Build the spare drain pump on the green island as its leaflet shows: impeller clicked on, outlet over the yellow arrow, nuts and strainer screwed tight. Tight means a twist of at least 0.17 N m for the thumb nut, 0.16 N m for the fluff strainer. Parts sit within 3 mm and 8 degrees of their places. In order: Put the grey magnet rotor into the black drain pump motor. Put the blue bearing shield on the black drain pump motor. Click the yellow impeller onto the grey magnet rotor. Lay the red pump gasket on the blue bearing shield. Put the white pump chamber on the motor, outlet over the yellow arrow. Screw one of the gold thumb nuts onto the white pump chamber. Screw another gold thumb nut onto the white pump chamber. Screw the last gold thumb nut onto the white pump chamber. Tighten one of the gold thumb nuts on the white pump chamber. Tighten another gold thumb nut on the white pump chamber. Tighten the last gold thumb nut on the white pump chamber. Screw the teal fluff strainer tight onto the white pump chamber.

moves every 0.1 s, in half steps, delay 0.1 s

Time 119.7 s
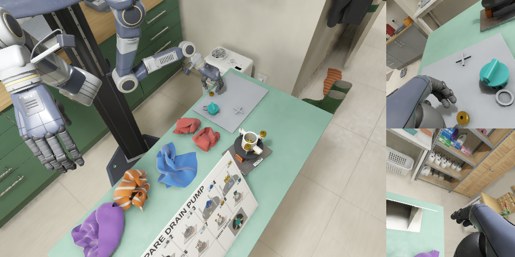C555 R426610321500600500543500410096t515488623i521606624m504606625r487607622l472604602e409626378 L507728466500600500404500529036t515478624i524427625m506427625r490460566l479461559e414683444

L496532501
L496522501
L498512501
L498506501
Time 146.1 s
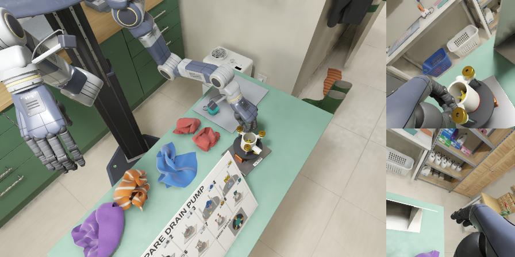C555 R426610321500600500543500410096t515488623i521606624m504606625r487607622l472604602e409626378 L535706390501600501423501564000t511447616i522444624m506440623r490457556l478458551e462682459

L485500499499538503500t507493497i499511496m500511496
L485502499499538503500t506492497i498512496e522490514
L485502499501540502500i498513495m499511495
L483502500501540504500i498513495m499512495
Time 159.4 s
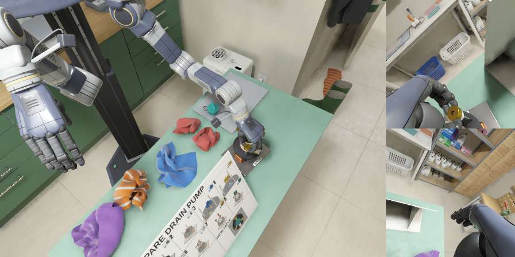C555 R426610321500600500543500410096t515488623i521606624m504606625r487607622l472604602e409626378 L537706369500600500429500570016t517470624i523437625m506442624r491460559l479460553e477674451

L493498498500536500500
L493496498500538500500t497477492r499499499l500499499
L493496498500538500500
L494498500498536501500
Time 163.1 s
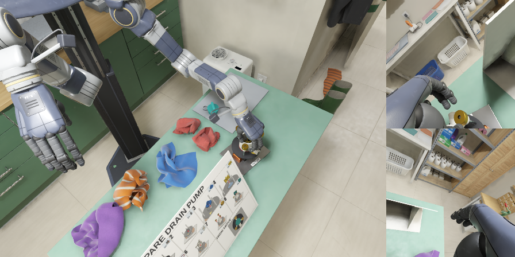C555 R426610321500600500543500410096t515488623i521606624m504606625r487607622l472604602e409626378 L536701369500600500430500571033t515477625i524429625m506430626r490460566l479461560e479673452

L492510503i500501500
L494516502t500495500i500504500m500505500
L494518502t500494500i500505500m500506500
L496514501i500505500m500506500
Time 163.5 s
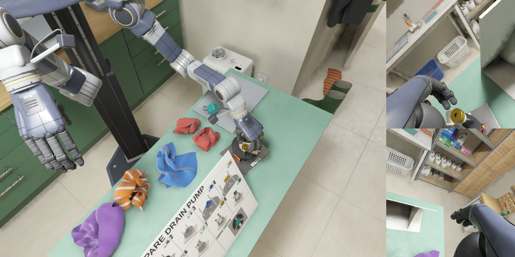C555 R426610321500600500543500410096t515488623i521606624m504606625r487607622l472604602e409626378 L535704369501600500430500571029t516475625i524431625m506431626r490460566l479461560e478674453

L496508501t499495500i500505500m500506500
L496500501500504500500t499500500i500505500m500506500
L498498501500516500500i500506500m500501500
L498498501500530500500t501492498i499503499m500504498e520488510
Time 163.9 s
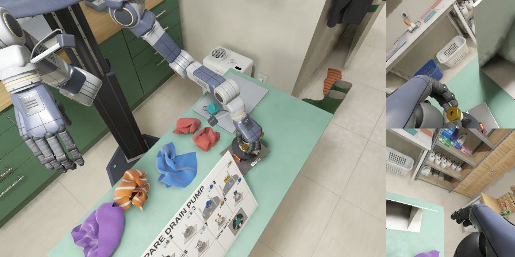C555 R426610321500600500543500410096t515488623i521606624m504606625r487607622l472604602e409626378 L535706369500600500431500572019t515471625i524436626m506438626r490460566l479461560e477674453

L496498501500536500500t502480493i498507497m500508495r500500498l500500498
L497498503500538500500t503472490i498510496m500512494r500500497l501500497
L496498501500538500500t501478493i499509497m500509496
L496496499500538500500t499479493r500500497l501499497
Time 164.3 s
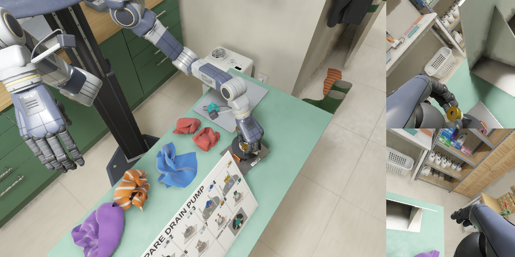C555 R426610321500600500543500410096t515488623i521606624m504606625r487607622l472604602e409626378 L535706369500600500451500587016t518469624i523437626m506439625r490460564l479461558e481672455

L496496499500538500500t497477492i498512496m500510496r500500497
L494498500498538501500t496474490i498514495m500510495l500500498
L494498500498538501500t497472489i497516494m500511495r500500497l500500498
L492496501500536500500l500500498
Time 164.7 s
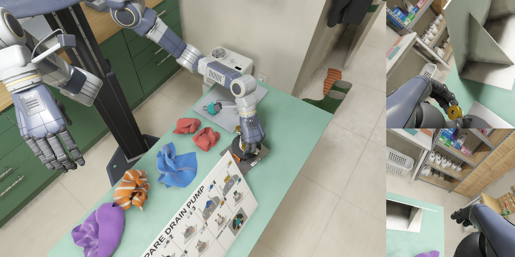C555 R426610321500600500543500410096t515488623i521606624m504606625r487607622l472604602e409626378 L536706369501600500478500598015t518469624i524436626m506441625r490460561l479460555e485669455

L491496499500524500500m500509496r500499497l500499498
Lt496473489i498518494l500499498
hold
Li498517494r499499499l500499498
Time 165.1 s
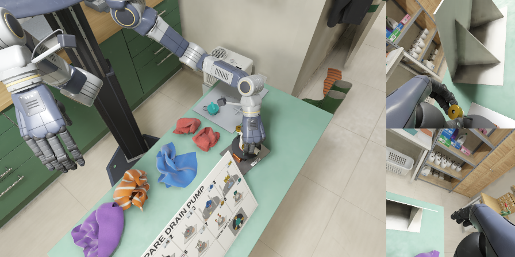C555 R426610321500600500543500410096t515488623i521606624m504606625r487607622l472604602e409626378 L536706369501600500495500600015t519469624i524436626m506442625r490459558l479459552e488666454

Lt496479492i498512496m500507497
L489498500501494502500t498493498i499504499m500502499r500499500l500500501
L489498500501486502500t500501500i500499500m500499500r501501501
L490498501500482500500t500502500i500498500m500498500
L492494501500482500500t501499500i500499500m500500499
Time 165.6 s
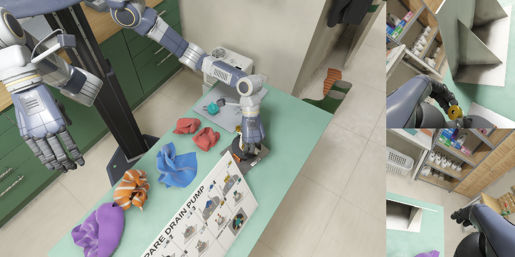C555 R426610321500600500543500410096t515488623i521606624m504606625r487607622l472604602e409626378 L536706369500600500490500599018t519470625i524435626m506440625r490459557l478459552e487667454

L494484500500482500500t501500500i500498500m500500499
L499472504500482500500t500505500i500494500m500493499r500500501l500501501
L517470517500476500500t498508500i500494500m500489500r499501502l501502503e508494510
L536474532500468500500t497507499r499499504l500501502
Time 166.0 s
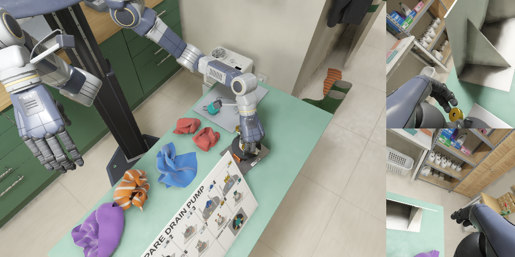C555 R426610321500600500543500410096t515488623i521606624m504606625r487607622l472604602e409626378 L535703369500600500477500597023t519472625i524432626m506437625r491460558l478459553e485669455

L552486545500464500500t497503500m500496501r499500504l500500502
L559496554502464499500r500500503l500500502
L552500545502470499500r500501503
L537500534499474498500t499500500r500500502l500500502
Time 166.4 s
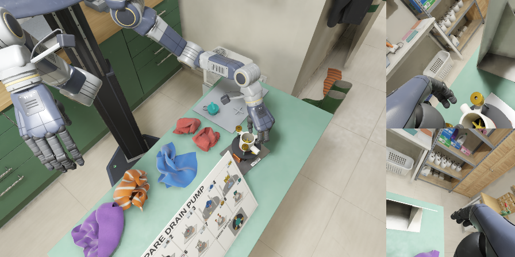C555 R426610321500600500543500410096t515488623i521606624m504606625r487607622l472604602e409626378 L546700378500600500452500588036t516479625i524428626m506428626r490460562l478460556e486668458

L519498519499458498500r500500502
L502498506502438499500r500500502l500500502
L496498499502420499500
L496498499500408500500e493504462
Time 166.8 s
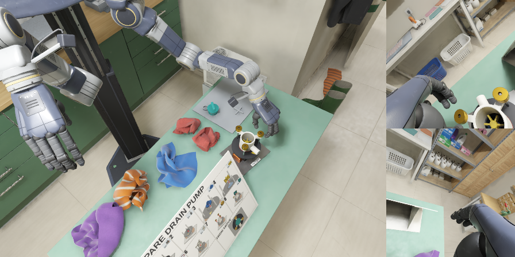C555 R426610321500600500543500410096t515488623i521606624m504606625r487607622l472604602e409626378 L552700383500600500426500567035t515479625i524428626m506428626r490460565l478460558e484670458

L495496498499416498500
L497496499501436497500
L498498501502464499500l501501501
hold
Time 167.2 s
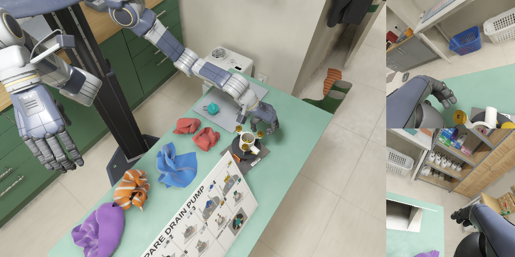C555 R426610321500600500543500410096t515488623i521606624m504606625r487607622l472604602e409626378 L552700383500600500401500512035t515479625i524428626m506428626r490460566l478460559e483670450

hold
hold
hold
hold
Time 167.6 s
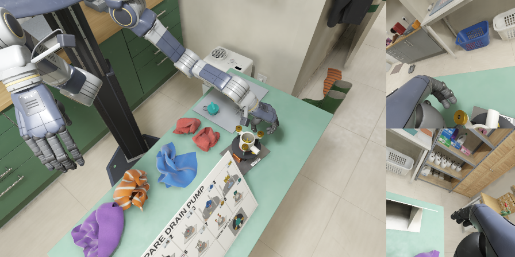C555 R426610321500600500543500410096t515488623i521606624m504606625r487607622l472604602e409626379 L552700383500600500400500507035t515479625i524428626m506428626r490460566l479461560e483670449

L496498499
L496498499
hold
hold
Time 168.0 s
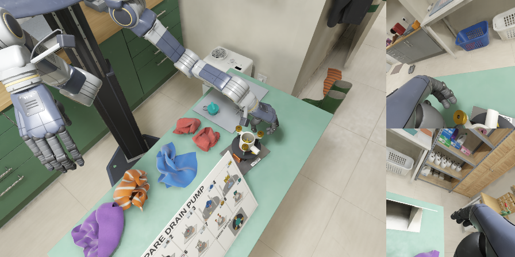C555 R426610321500600500543500410096t515488623i521606624m504606625r487607622l472604602e409626378 L552700382500600500400500508035t515479625i524428626m506428626r490460566l479461560e483670448

L496502501t500498500i500501500m500501500
L496506501t500494499i500504499m500503499r500499499l500500499
L496514501t500497500i500503500m500502500r500499500l500499500
L496522501t500494499i500504499m500503499r500500499l500500499
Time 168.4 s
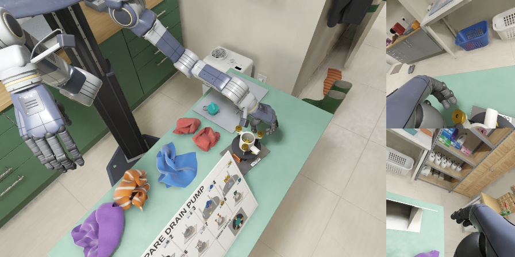C555 R426610321500600500543500410096t515488623i521606624m504606625r487607622l472604602e409626378 L552702382500600500400500508030t515475624i524430625m506430625r490460566l479461559e483670448

L496520501t500498500i500502500m500503500r500500501l500500501
L496514501t500496500i500505500m500505500
L496506501t500497500
L496500501500502500500t500497500i500504500m500505500
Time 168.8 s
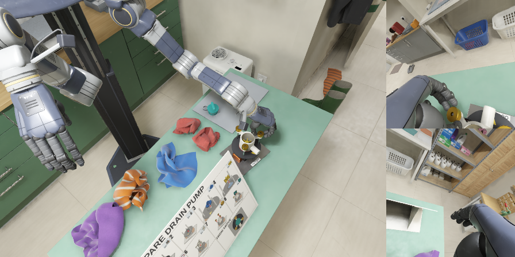C555 R426610321500600500543500410096t515488623i521606624m504606625r487607622l472604602e409626378 L551706382500600501400500508023t515472624i524434625m506434625r490460566l479461560e481671449

L496498501499516498500t500501500i500505500m500505500
L498498501499530498500i500505500m501500500
L496498501500536500500t500495499i499502499m500502499r500500499l500500499e504500524
L496498501500538500500t501483495i499506498m500506497r500500497l500500498
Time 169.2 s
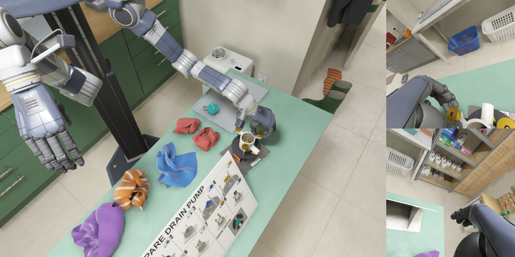C555 R426610321500600500543500410096t515488623i521606624m504606625r487607622l472604602e409626378 L552706382500600500403500523021t516473624i524438626m506436626r490460566l479461560e480672451

L496498501500540500500t502474491i498510496m499512495l501500497
L496496501498538501500t501477492r500500497
L499496503498538501500t500481494i498508497m500509496r500500497l501499497
L498496501500538500500t499483494r500500497
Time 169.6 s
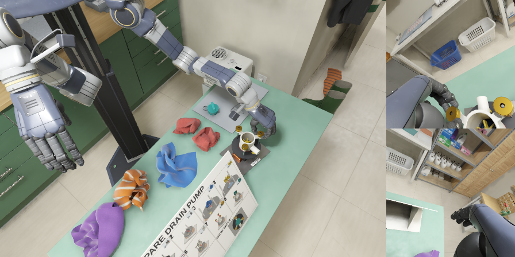C555 R426610321500600500543500410096t515488623i521606624m504606625r487607622l472604602e409626378 L551706383500600500414500551016t517469624i524438625m505438625r490460563l479461557e481672456

L498496501500538500500t498481494i499509497r500500497l501500498
L497496499500538500500t496478492i499511496m500509496r500500497l500500498
L496496499499538498500t495476491i499513496m500509496l500500498
L496496499499536498500t495474490i498513495m500509496r500499497l500500498
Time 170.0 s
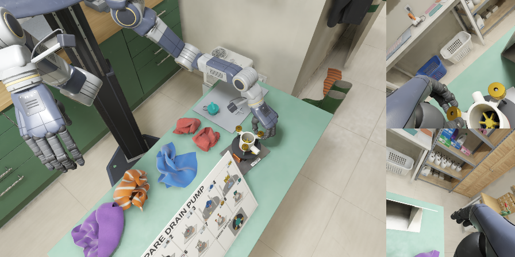C555 R426610321500600500543500410096t515488623i521606624m504606625r487607622l472604602e409626378 L552706383500600501432500573015t521469624i524438625m506439624r490460560l479460554e483671459

L496496499500524500500t494475490l500499498
Lt492475490
hold
Li498510497m500511495r499499499l500499499
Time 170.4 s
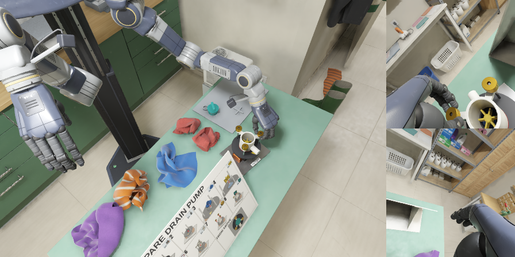C555 R426610321500600500543500410096t515488623i521606624m504606625r487607622l472604602e409626378 L551706382500600500443500582014t520468624i523440624m505438625r490459557l479459552e484669459

L499496503498502501500
L501498502500516500500t492475490l500499499
L501498502500532500500r500498499
L499496503500538500500
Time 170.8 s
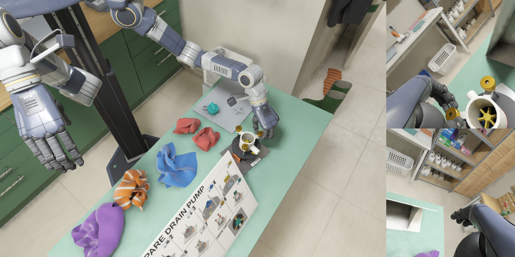C555 R426610321500600500543500410096t515488623i521606624m504606625r487607622l472604602e409626378 L551706382500600500450500587014t520468624i523440625m505438624r490458556l478458551e485669459

L501498504500538500500t491476489e525476500
L501498502499540498500
L501496504499540498500t488476489
L501496504500540500500
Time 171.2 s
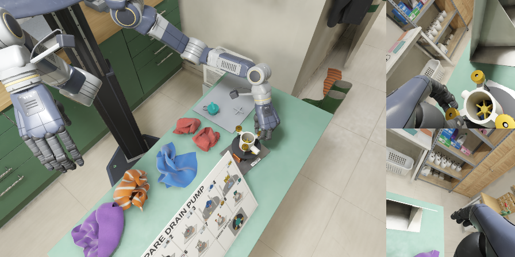C555 R426610321500600500543500410096t515488623i521606624m504606625r487607622l472604602e409626378 L551706382500600500477500597012t521467623i523441624m505438624r490457556l478458551e489665459

L505496502500538500500t487478491i500507498m500513495
L508496504499538498500
L508496504499536498500
L507496502499522498500t485480491i499503499m501514494
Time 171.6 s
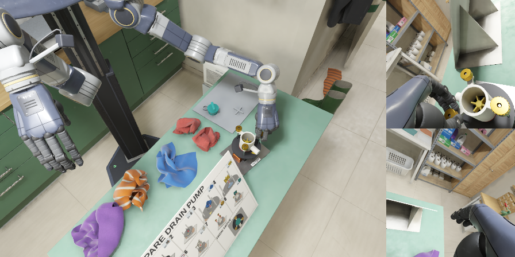C555 R426610321500600500543500410096t515488623i521606624m504606625r487607622l472604602e409626378 L550706382499600500509500600008t522464623i523445624m505437625r490457556l478458551e495658455

Lt497477491i498508497m500516494
hold
hold
L510484503501492497500t496482492
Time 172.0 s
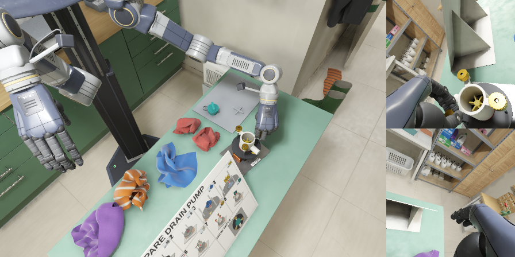C555 R426610321500600500543500410096t515488623i521606624m504606625r487607622l472604602e409626378 L550706382499600499513501599002t525459622i523446623m505439625r490457556l478458551e496658454

L510474503501484497500t495491496i499501499m500509496r500501502l500501501
L510470505499480498500t492510502i501490502m501498499r500501504l501501503
L505476509500478500500t490518506r500504507l501502507
L496488506500470500500t492524505i501486501m501485502r500502508l500501505e489512517
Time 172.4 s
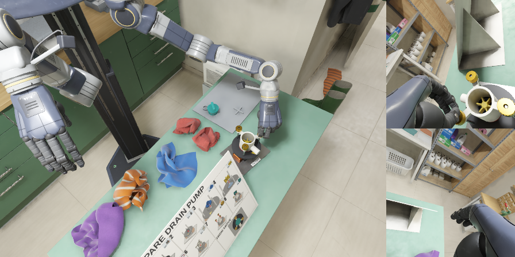C555 R426610321500600500543500410096t515488623i521606624m504606625r487607622l472604602e409626378 L552702382500600500501500600000t521457621i523441624m506442623r490458558l478459553e495658456

L494494502502456499500e481520519
L494498500502436499500l500500502
L494498500500418500500
L496498499500410500500r500500501
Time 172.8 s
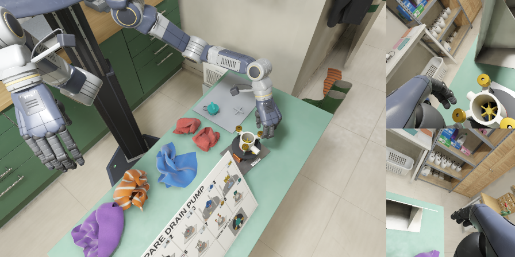C555 R426610321500600500543500410096t515488623i521606624m504606625r487607622l472604602e409626378 L551701383500600501461499592032t515476624i524429625m507429625r490460565l478460558e491663460

L497498499500408500500t500501500l500500501
L497498499500408500500
L496498501500412500500
L496498501501432497500l501501501e501498466
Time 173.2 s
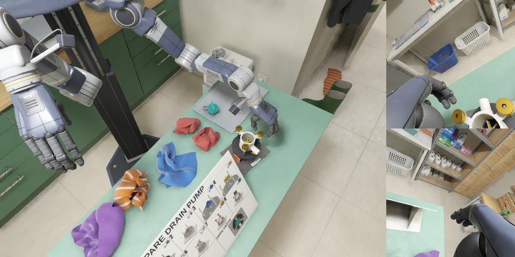C555 R426610321500600500543500410096t515488623i521606624m504606625r487607622l472604602e409626378 L551701382499600500411500545033t515477624i524429625m507429625r490460566l478460559e483670457

L498498501501454497500
L499498503502476499500
hold
L496498501
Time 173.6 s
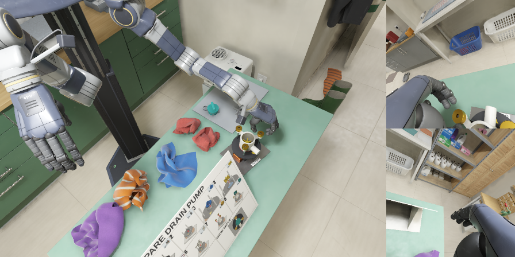C555 R426610321500600500543500410096t515488623i521606624m504606625r487607622l472604602e409626378 L552701383500600500401500517033t515477624i524429625m507429625r490460566l479461560e483670452

hold
Lt500499500i500502500m500501500
L496502501t500496499i500501500m500502499r500500499l500500499
L496506501t500499500i500502500m500502500r500500499l500499500
L498512501t500495500m500502500l500500499
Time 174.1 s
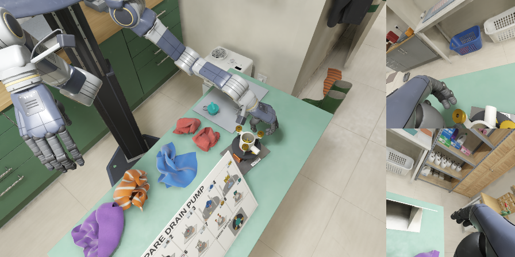C555 R426610321500600500543500410096t515488623i521606624m504606625r487607622l472604602e409626378 L551701383500600500402500517031t515476624i524430625m507430625r490460566l479461560e483670452

L499518503t500499501i500502501m500502501r500500501l500500501
L497518503t500497500i500503500m500504500r500500501
L496514501t500496500i500504500m500505500
L496506501i500506500m500505500
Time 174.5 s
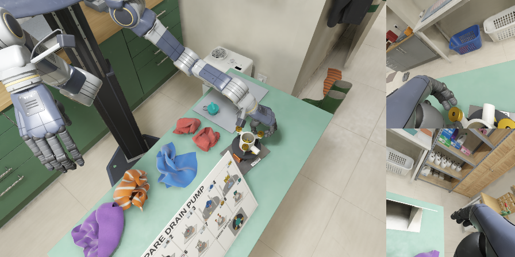C555 R426610321500600500543500410096t515488623i521606624m504606625r487607622l472604602e409626378 L552705383500600500402500517026t515473624i524432626m507433625r490460566l479461560e482671452

L496500501500502500500t500496500m500505500
L498498501500516500500t500502500i500505500m499500500
L498498501500532500500t500495499i500503499m500503499r500500499l500500499
L496498501500538500500t501483495i499507497m500507497r500500497l500500497
